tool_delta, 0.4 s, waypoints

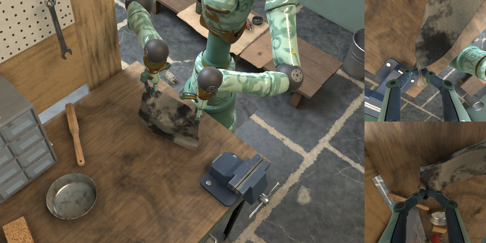R -54 867 739, -14 99 3, 67 12 -73, 0, tips 0 -4 97, 0 6 97. L 93 875 664, -11 99 11, 7 -10 99, 0, tips 0 -1 95, 0 -12 95. Camera 1904, 5 81 58, 100 -6 0

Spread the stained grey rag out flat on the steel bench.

R449484485505498500501t500516491i500477487 L546443474497506542500t500486490i500522489
